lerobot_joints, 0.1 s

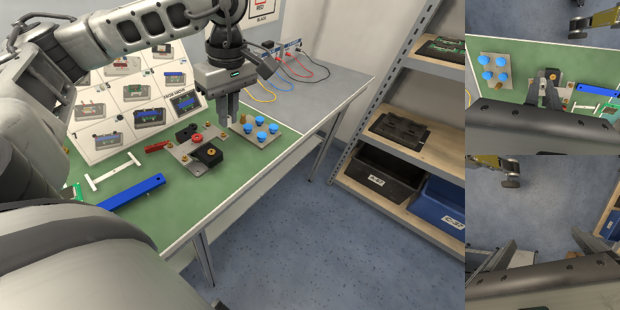R joints -5 122 7 114 -60 78 -79, 351 -370 206, 0 0 -100, 97 24 0, 110. L joints 87 63 -72 115 -85 104 -55, 389 270 165, 0 0 -100, -96 30 0, 14. Torso joints 400. Base. Head 36 46. Camera 105 47 425, 56 41 -72, 59 -80 0
{"right_j1.pos": -5.2, "right_j2.pos": 122.2, "right_j3.pos": 7.4, "right_j4.pos": 113.9, "right_j5.pos": -59.6, "right_j6.pos": 78.4, "right_j7.pos": -79.2, "right_grip.pos": 100, "left_j1.pos": 86.7, "left_j2.pos": 62.8, "left_j3.pos": -71.9, "left_j4.pos": 114.8, "left_j5.pos": -85.2, "left_j6.pos": 104.4, "left_j7.pos": -54.8, "left_grip.pos": 12, "t1.pos": 400.2, "forward.pos": 0.0, "left.pos": 0.0, "turn_left.pos": 0.0, "pan.pos": 36.4, "tilt.pos": 45.9}

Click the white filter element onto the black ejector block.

{"right_j1.pos": -5.2, "right_j2.pos": 122.1, "right_j3.pos": 7.4, "right_j4.pos": 113.9, "right_j5.pos": -59.7, "right_j6.pos": 78.5, "right_j7.pos": -79.2, "right_grip.pos": 100, "left_j1.pos": 81.5, "left_j2.pos": 69.4, "left_j3.pos": -73.3, "left_j4.pos": 119.5, "left_j5.pos": -88.6, "left_j6.pos": 99.1, "left_j7.pos": -57.9, "left_grip.pos": 0, "t1.pos": 400.2, "forward.pos": 0.0, "left.pos": 0.0, "turn_left.pos": 0.0, "pan.pos": 36.3, "tilt.pos": 45.8}
